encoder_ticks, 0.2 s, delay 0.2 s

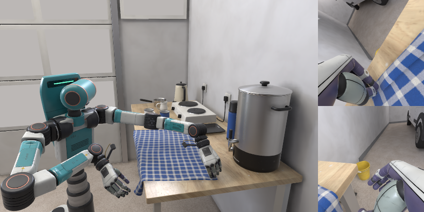R joints 83 42 -90 137 20 -97 152, 509 -55 878, 50 50 -71, 70 -71 0, 50, tips 15 15 122, 21 80 123, 4 80 123, -12 80 119, -28 82 106. L joints 93 24 -72 39 86 -56 -47, 808 211 895, 27 19 -94, -63 78 -2, 0, tips 14 -48 122, 22 -51 120, 4 -50 124, -12 -48 120, -28 -50 106. Torso joints 278. Camera 1087 -608 1478, -56 78 -28, 82 57 -2
2998,2522,1026,3607,2274,946,3773,50,15,15,122,21,80,123,4,80,123,-12,80,119,-28,82,106,3106,2321,1234,2492,3027,1412,1513,0,14,-48,122,22,-51,120,4,-50,124,-12,-48,120,-28,-50,106,278

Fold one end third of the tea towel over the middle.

2952,2448,975,3591,2181,884,3797,50,15,15,122,21,80,123,4,80,123,-12,81,119,-28,82,106,3105,2319,1235,2488,3028,1412,1510,0,21,-80,101,19,-34,112,5,-37,117,-12,-48,120,-27,-50,106,278
